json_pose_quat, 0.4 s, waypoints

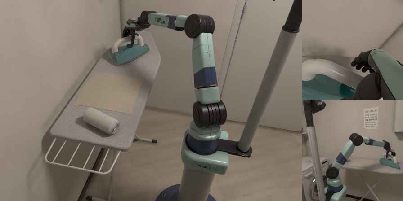R 536 -523 1000, 24 5 -97, 70 -70 14, 76, tips 15 1 125, 21 92 126, 4 92 125, -12 93 122, -28 94 108. Camera 115 879 1762, 14 -75 -65, -98 -21 3
{"arm": {"position": [0.536, -0.523, 1.000], "rotation": [0.026, 0.914, 0.386, 0.121], "gripper": 0.076, "thumb": [0.015, 0.001, 0.125], "index": [0.021, 0.092, 0.126], "middle": [0.004, 0.092, 0.125], "ring": [-0.012, 0.093, 0.122], "little": [-0.028, 0.094, 0.108]}}

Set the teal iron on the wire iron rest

{"arm": {"position": [0.540, -0.523, 0.996], "rotation": [0.023, 0.914, 0.385, 0.124], "gripper": 0.043, "thumb": [0.015, 0.017, 0.125], "index": [0.021, 0.072, 0.126], "middle": [0.004, 0.071, 0.125], "ring": [-0.012, 0.072, 0.122], "little": [-0.028, 0.073, 0.110]}}
